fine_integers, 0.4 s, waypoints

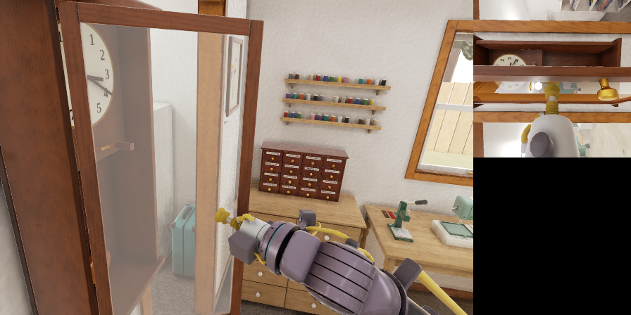R 354 782 1577, 96 27 0, 7 -24 -97, 40. Camera 16 995 1818, 77 -54 -34, -56 -83 6
35386,78236,157733,-14789,8529,-11891,4000

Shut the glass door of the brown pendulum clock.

43281,77536,157816,-15282,6757,-10298,4000
